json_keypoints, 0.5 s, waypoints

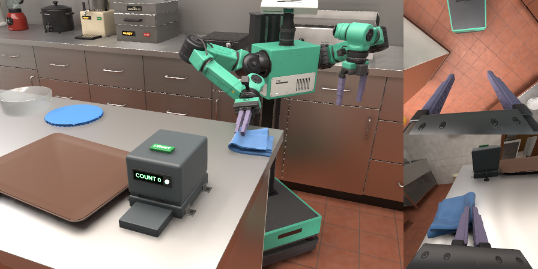R 476 -450 32, 71 -59 -37, -69 -70 -21, 8. L 451 -3 63, 0 0 -100, 0 100 0, 80. Camera 1378 -965 486, -84 36 -41, 39 92 0
{"right": {"points": [389.9, -378.9, 76.6, 485.2, -440.5, 35.0, 466.0, -460.0, 29.2]}, "left": {"points": [451.1, -2.9, 183.2, 450.7, 47.3, 63.2, 450.9, -52.7, 63.1]}}

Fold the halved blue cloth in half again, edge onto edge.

{"right": {"points": [344.9, -421.0, 73.2, 436.5, -483.4, 26.0, 421.6, -498.2, 21.5]}, "left": {"points": [450.9, -4.1, 183.3, 450.5, 46.2, 63.5, 450.6, -53.8, 63.2]}}
